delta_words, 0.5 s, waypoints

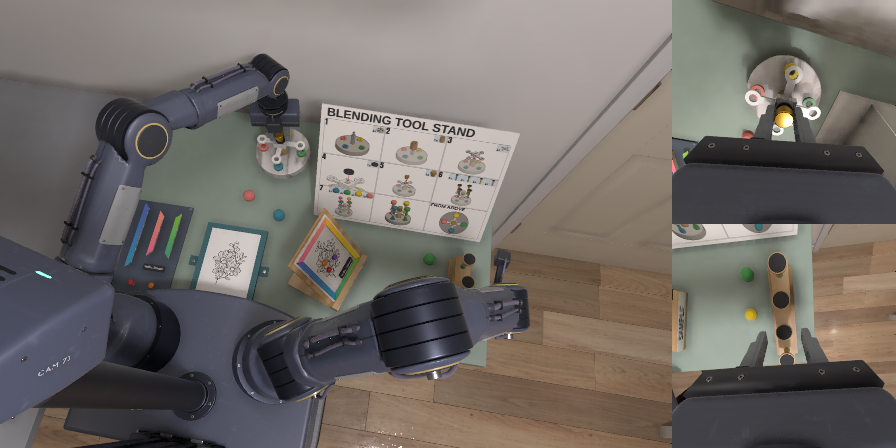R 288 969 210, 5 97 25, 98 0 -17, 48. L -136 1007 638, 0 100 0, 100 0 -1, 26. Base. Camera 1105, 0 93 37, 100 0 0

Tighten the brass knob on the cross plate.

R right 0 L left 1 near 1 cw 16 close 6 B500500500
